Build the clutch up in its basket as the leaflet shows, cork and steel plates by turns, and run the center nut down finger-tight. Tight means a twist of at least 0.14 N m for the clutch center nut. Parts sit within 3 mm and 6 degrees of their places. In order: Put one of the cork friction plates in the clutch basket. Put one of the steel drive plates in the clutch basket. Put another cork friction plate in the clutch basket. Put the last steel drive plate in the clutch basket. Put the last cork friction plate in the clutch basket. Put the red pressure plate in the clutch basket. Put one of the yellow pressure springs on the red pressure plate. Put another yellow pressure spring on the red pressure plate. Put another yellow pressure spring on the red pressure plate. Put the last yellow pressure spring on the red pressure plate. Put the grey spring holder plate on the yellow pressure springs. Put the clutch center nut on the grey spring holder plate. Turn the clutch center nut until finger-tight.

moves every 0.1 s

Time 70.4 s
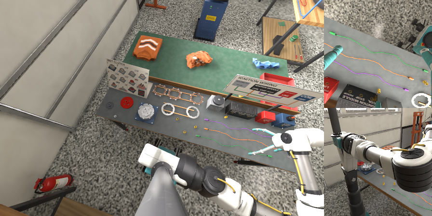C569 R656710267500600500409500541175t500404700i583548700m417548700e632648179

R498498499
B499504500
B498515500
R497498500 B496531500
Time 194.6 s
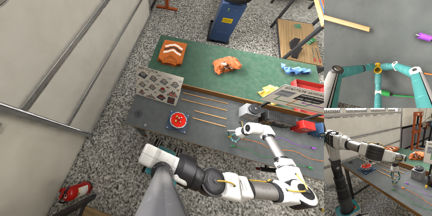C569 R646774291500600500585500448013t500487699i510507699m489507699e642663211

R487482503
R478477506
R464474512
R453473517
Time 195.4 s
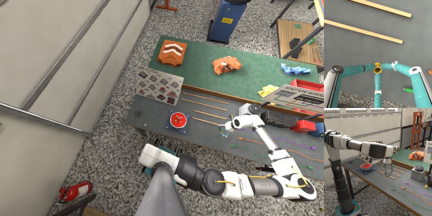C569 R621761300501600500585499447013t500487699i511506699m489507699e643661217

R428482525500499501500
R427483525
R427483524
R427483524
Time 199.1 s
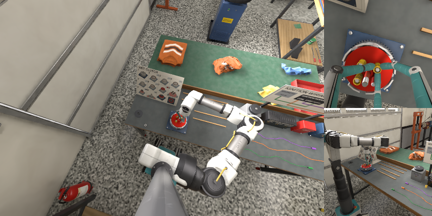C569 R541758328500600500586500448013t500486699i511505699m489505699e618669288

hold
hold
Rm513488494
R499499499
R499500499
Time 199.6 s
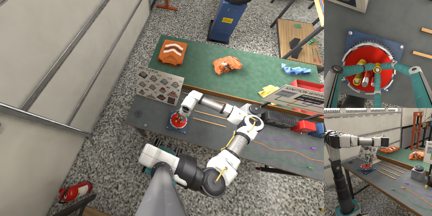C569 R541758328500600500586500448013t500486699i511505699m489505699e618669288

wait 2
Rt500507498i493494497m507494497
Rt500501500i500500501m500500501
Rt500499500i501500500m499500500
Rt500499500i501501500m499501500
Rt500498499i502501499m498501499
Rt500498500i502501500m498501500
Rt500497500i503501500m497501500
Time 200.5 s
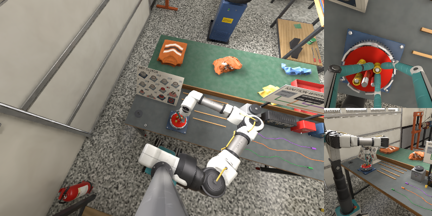C569 R542758328500600500586500448019t500482699i513507699m486507699e618669287

Rt500498500i504502500m497502500
Rt500499500i503502500
Ri502502500m498502500
hold
hold
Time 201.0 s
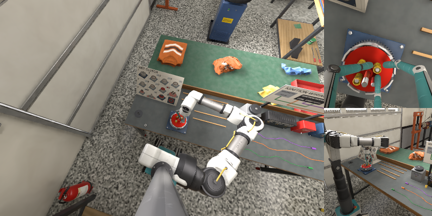C569 R542758328500600500586500448026t500480699i517510699m483509699e618669287

R499494499
R499488499
R499478499
R498469500
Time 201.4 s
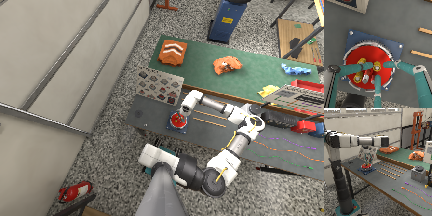C569 R542754328500600500586500448027t500480699i517510699m483509699e619667287

R498461500
R498456500
R499457499
R499464499
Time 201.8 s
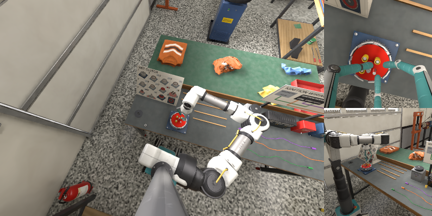C569 R542742328500600501586500448027t500480699i517510699m483509699e620662287

R499475499
hold
hold
hold
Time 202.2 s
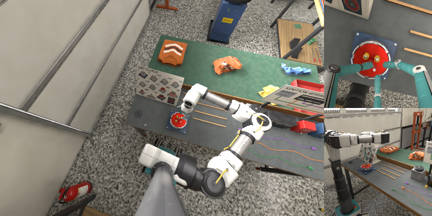C569 R542737328500600500586500448027t500480699i517510699m483509699e620659287

hold
hold
B501496500
B502485500
B504470500
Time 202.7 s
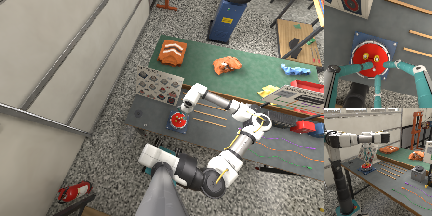C569 R543737327501600500586499448027t500480699i517510699m483509699e623658286

B505455501
B507444501
B508440500
B508442500
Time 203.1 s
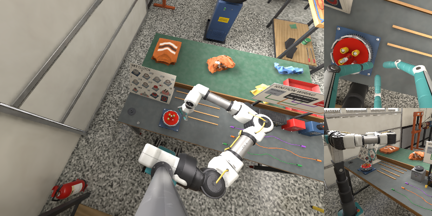C569 R545737326500600500585500448027t500480699i517510699m483509699e625659284

B507449500
B505461500
B503476500
hold
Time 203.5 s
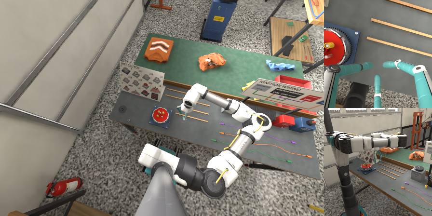C568 R539738329499600501586501448027t500481699i517510699m483509699e614659290

hold
hold
hold
hold
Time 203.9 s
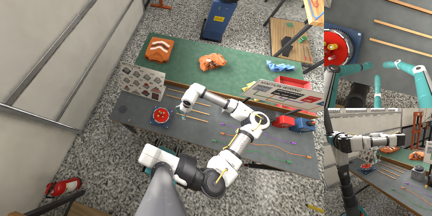C569 R540737328501600500586499448027t500480699i517510699m483509699e619658289

hold
hold
hold
hold
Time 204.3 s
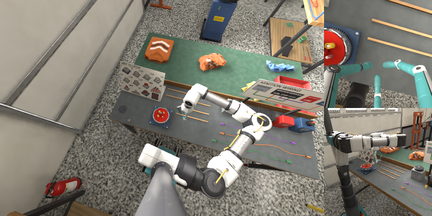C569 R542737328500600500586500448027t500481699i517510699m483509699e620659287

hold
hold
hold
hold
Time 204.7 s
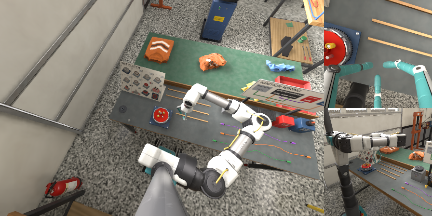C569 R542737328500600500586500448027t500480699i517510699m483509699e620659287

hold
R504500499
R511500499
R523501499500501500500
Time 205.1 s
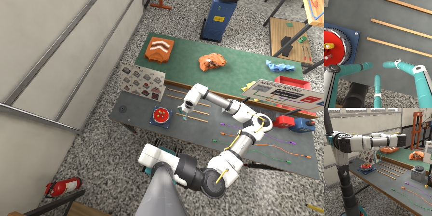C569 R543738328500600500586500448027t500480699i517510699m483509699e621659286

R534502498500503500500
R547503498500505500500
R558504498500506500500
R566505498500507500500
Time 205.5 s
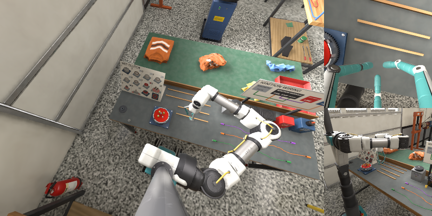C569 R558739327500600500583500444027t500480699i517510699m483509699e628659277

R572506498500508500500
R574506497500508499500
R575506497500509499500
R575505497500508499500e521498449
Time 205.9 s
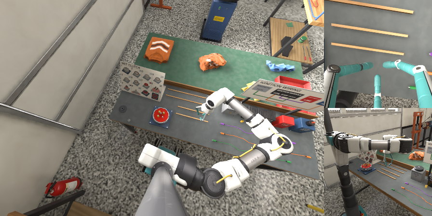C569 R580741327500600500578500437027t500480699i517510699m483509699e636660261

R576505498500508499500e517498453
R576505498500508500500e514498456
R576506498500509500500e511500461
R576506497500509500500e509501464
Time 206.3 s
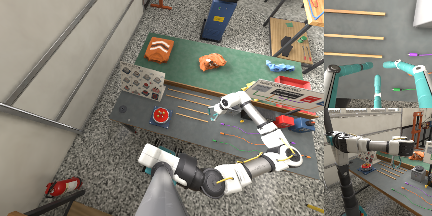C569 R603743327499600500572500431027t500480699i517510699m483509699e640659248

R575506497500509499500e507501470
R576505497500508499500e505502475
R576505497500508499500e504502478
R576505498500508499500e503500483
